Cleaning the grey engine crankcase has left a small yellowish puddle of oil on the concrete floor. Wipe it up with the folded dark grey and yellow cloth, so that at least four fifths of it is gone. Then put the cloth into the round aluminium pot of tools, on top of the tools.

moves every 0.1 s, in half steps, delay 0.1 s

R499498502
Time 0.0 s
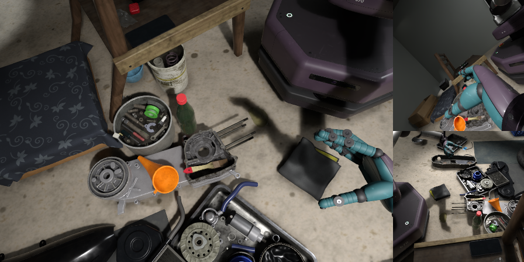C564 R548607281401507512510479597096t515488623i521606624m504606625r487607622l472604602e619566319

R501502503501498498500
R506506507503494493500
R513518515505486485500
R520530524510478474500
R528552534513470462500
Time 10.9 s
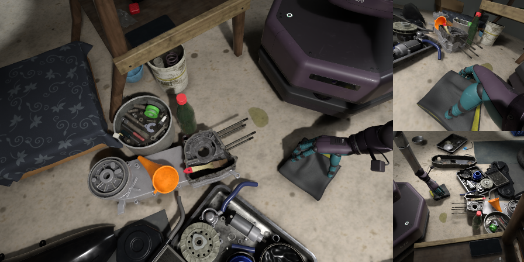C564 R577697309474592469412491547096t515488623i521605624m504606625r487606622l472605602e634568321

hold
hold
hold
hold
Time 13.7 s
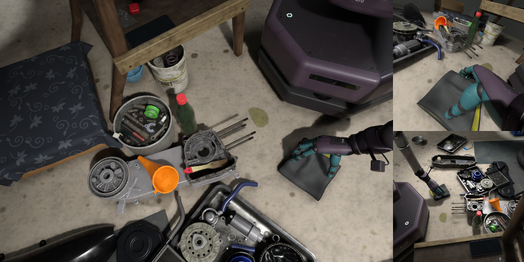C564 R577697309474592469412491547096t515488623i521605624m504606625r487606622l472605602e634568321

R499518502
R499516502503502503500
R499510502
R500502500
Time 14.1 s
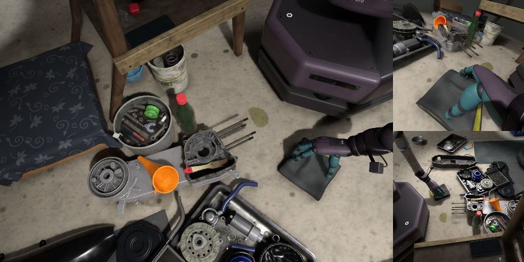C564 R577700309473592470413489547096t515488623i521605624m504606625r487606622l472605602e633571321

hold
R498502499
hold
R500504500
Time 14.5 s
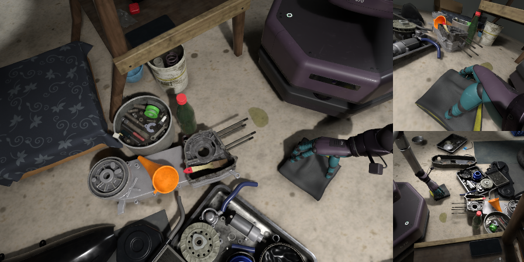C564 R577700309472592471413489547096t515488623i521605624m504606625r487606622l472605602e632571321

R500502500
hold
hold
hold
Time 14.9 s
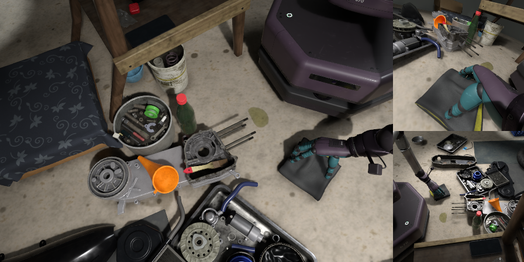C564 R577701309473592471413489547096t515488623i521605624m504606625r487606622l472605602e632572321

hold
hold
hold
hold
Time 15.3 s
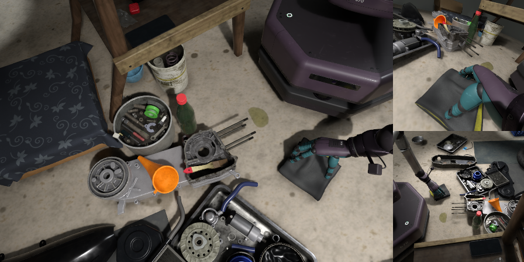C564 R577701309473592471413489547096t515488623i521605624m504606625r487606622l472605602e632572321

hold
hold
hold
hold
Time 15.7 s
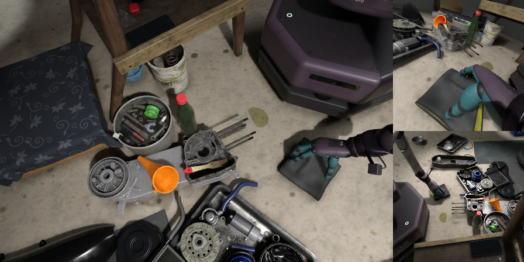C564 R577701309473592471413489547096t515488623i521605624m504606625r487606622l472605602e632572321

hold
hold
hold
hold
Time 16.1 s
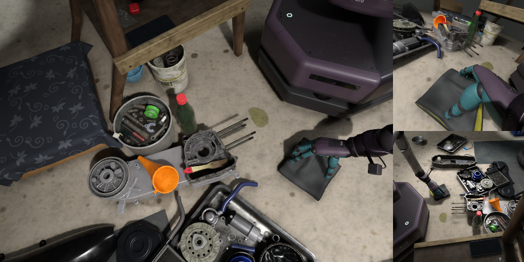C564 R577701309473592471413489547096t515488623i521605624m504606625r487606622l472605602e632572321

hold
hold
hold
hold
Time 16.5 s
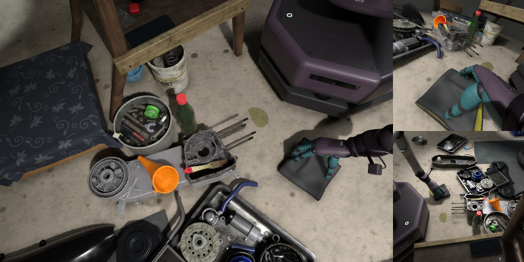C564 R577701309473592471413489547096t515488623i521605624m504606625r487606622l472605602e632572321

hold
hold
R500502500
R500508500
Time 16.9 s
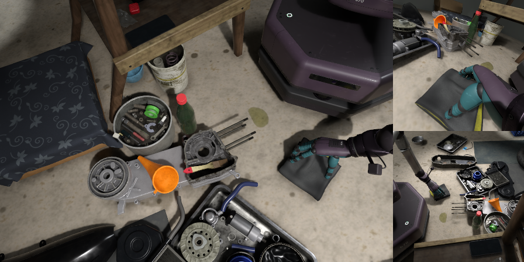C564 R577701309473592471413489547096t515488623i521605624m504606625r487606622l472605602e632572321

R500510500
hold
R500504500
hold
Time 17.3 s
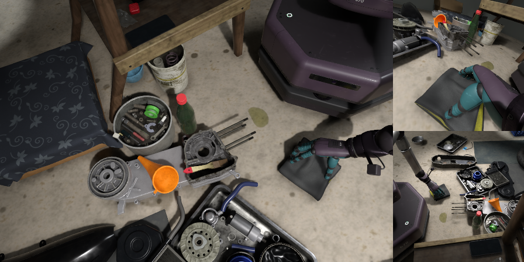C564 R577702309473592471413489547096t515487623i521605624m504606625r488606622l472605602e632573321

R500504500
Rr500501500
hold
Rt500501500
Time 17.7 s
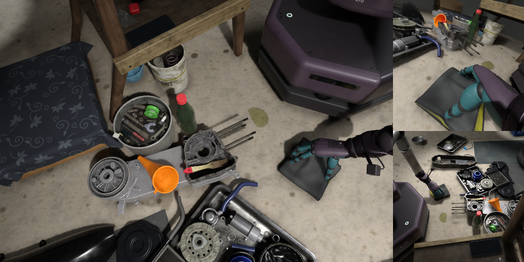C564 R577702309473592471413489547096t515487623i521605624m504606625r488607622l472605602e632573321

hold
hold
Rr499500499
hold
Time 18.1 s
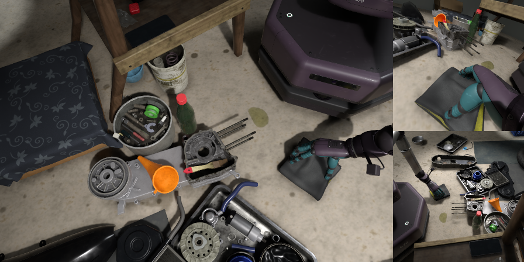C564 R577702309473592471413489547096t515487622i521605624m504606625r488607622l472605602e632573321

Rt500502500
hold
hold
Rt500503501r500499501
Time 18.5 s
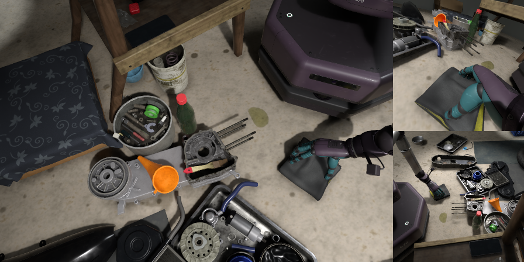C564 R577703309473592471413489547096t515488622i521605624m504606625r487607621l472605602e632573321

Rt500504501
Rt500505501
Rt500504501
hold
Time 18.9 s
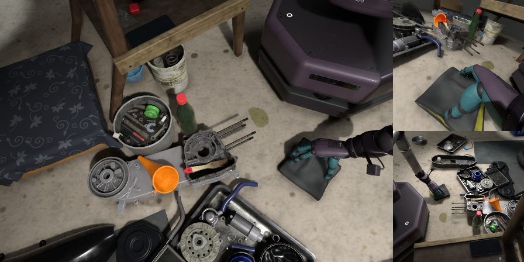C564 R577703309473592471413489547096t516490623i521605624m504606625r488607622l472605602e632573321

hold
hold
hold
Rr499500500
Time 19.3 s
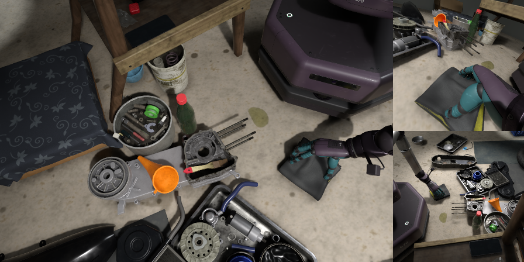C564 R577703309473592471413489547096t516490623i521605624m504606625r488607622l472605602e632573321

Rt499503500
hold
hold
hold
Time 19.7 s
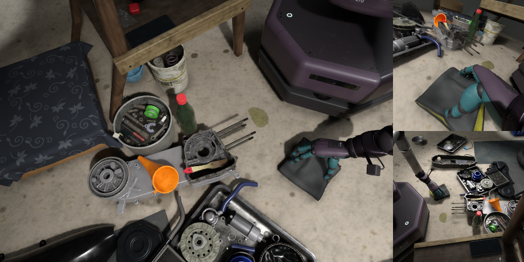C564 R577703309473592471413489547096t516491623i521605624m504606625r487607622l472605602e632573321

Rr500501500
hold
R499502502
R499506502
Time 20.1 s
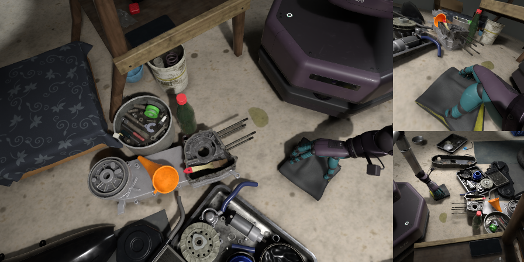C564 R577703309473592471413489547096t516491622i521605624m504606625r487607622l472605602e632574321

R499508502t498507503i500495501m500494500r500494500l500496503
R499508502r500493500
Rt498511503i500492501r500494500
R500506500501500503500t499507501i500494500m500495500r500495500l500495503
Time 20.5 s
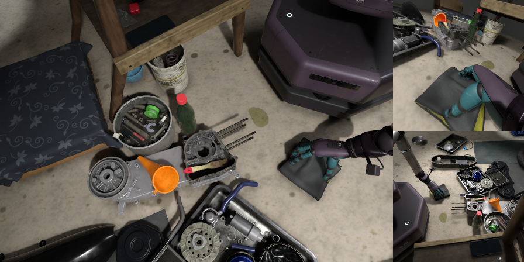C564 R577703309473592470413490547094t516492624i521600625m504602625r488602621l472601604e632574321

Rt499512500i500490500m500489500r500489500
Rt499513500i500496500m500488500r500488500l500494503
R497504501502502505500t499506501i500491500m500488500r500487500l500492503
R497506501t498499501i500495500m500489500r500489500l500491502
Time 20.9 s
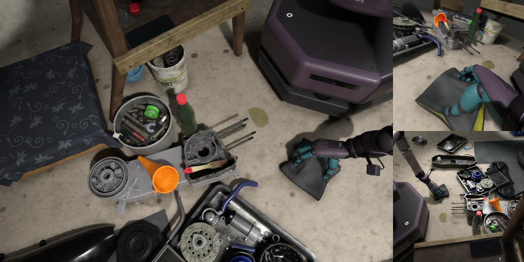C564 R578703309473592470412489547081t517496624i521591625m504593625r488593621l472596607e632574321

R499506502502500505500i500491500m500490500r500490500l500488501
R500506500503500503500t498504500i501500500m501500500r499495500l500495500
R503508499503500503500t499518501i500495500m500500499
Rt499532500i500488499m500496499
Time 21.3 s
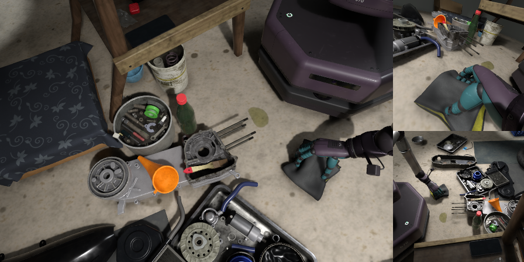C564 R577703309471591471413487547074t517495625i521583626m504583625r488583621l472583609e633575321

R500506500502500505500t500542497i499482498m500491499r500497500l500499500
R497506503504500506500t500539495i500485498m500490499r500495500l500496500
R497504503504500506500t499533490i500482496m500484498r500488500l500489500
R499504502502500505500t499524490i500481495m500482498r500483500l500483500
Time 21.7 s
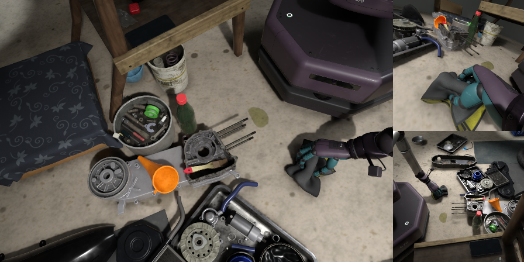C564 R577703309469591472413485547028t519530623i521569624m504576624r488580621l472581609e632576321

R500504500502500505500t499521491i499481495m500484498r500484500l500486500
R503506499t499521492i499481495m501487498r500488500l501490500
R503508499501500503500t499523491i499481495m501489497r500494498l501494500
Rt499525490i500480494m501488497r500494498l500495500
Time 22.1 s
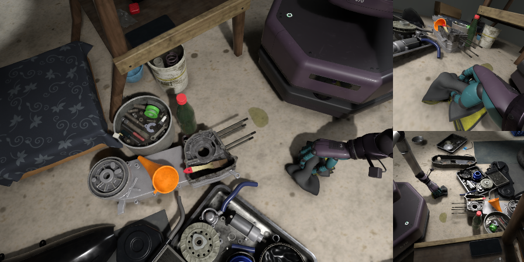C564 R577703309467590473413482547018t519532622i520565624m504565625r487567622l472565609e633577321

Rt500526489i500479493m500488496l500495500
Rt500527489i500478493m500487496r500496499l500495500
R503506497m500487496
Rt499529488i498477492m501486496l500497500
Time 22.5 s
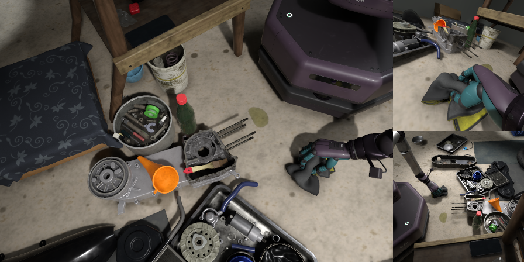C564 R577703309466590474414481547017t520531623i522563625m504563625r487564621l472559609e633577321

Rl500497500
Rt499530487i498477491m501486495l501497500
Rt500531487i500476491r500497499l501497500
hold
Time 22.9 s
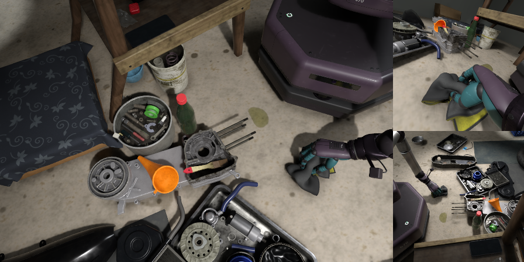C564 R577703309465590474414481547016t519531623i519562626m504561626r487563621l472556610e633577321

Rm500486495
Ri499476491l500498499
Rt499532486i499475491m500485494
R504502502499502497500l500498500
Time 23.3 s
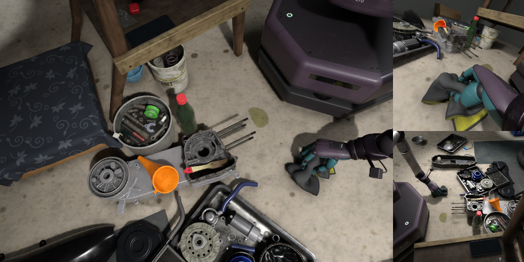C564 R577703309465590474414481547015t520531623i520562626m504561626r487562620l473555610e633577321

R502492505501504494500t499533486i498475490m501485494l500498500
R498470510505510489500t498535485m501485494l500497500
R490442517509516484500
R480420530511522481500m501486494l500498500
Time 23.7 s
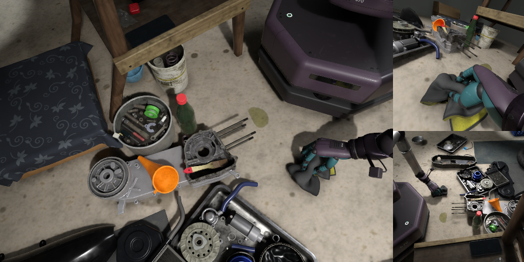C564 R577702310467591475414482548015t522529624i526559627m504559627r487561620l472553610e631575321

R471412546513526475500t498536484i494476490r500499500
R460424565514528473500m501485493e396394507
R449448587517530472500t500537484l500499500e381420511
R441472603517530471500i502475490r500499500e375446515
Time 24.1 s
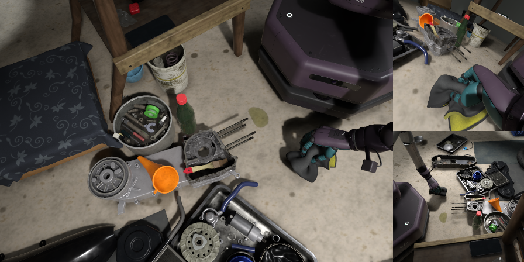C564 R573689317476596486420489559015t518529624i518559626m504558627r487560620l472551610e617556320

R436490614517532471500e365464519
R436502614515530472500l501499499e365484523
R439514609514528473500i501475490m500485493e375498526
R449528595512522479500r500499500e394520521
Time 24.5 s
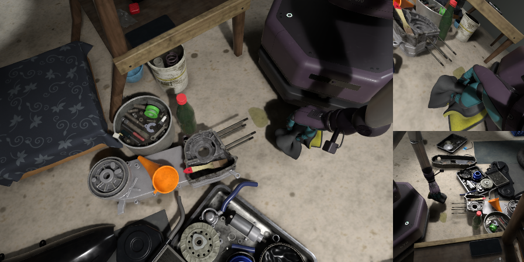C564 R563686335491600498430495571015t516529624i518558627m505558627r487560620l472550610e596549322

R460544574508516486500t503539483m500484493l500499500e423542512
R471558555506510492500m501484493e452560500
R478570540t503540483i497476489r501498500e475574493
R484568530t503541483m502484493e486572492
